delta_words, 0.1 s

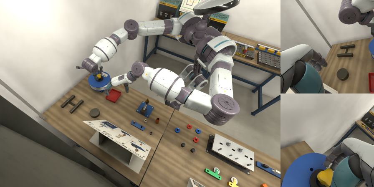R -322 864 824, 0 100 1, 13 -1 99, 54, tips 21 21 153, 34 95 154, 9 96 154. L -110 715 543, -13 99 -3, 97 13 18, 111, tips 21 8 153, 30 -124 155, 5 -124 155. Base. Camera 1000, 5 80 59, 100 -6 0

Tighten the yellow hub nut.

R right 0 tipaway 0 open 3t500498500i500502500m500502500 L right 0 open 1t499500500i500499500m500500500 B500500500
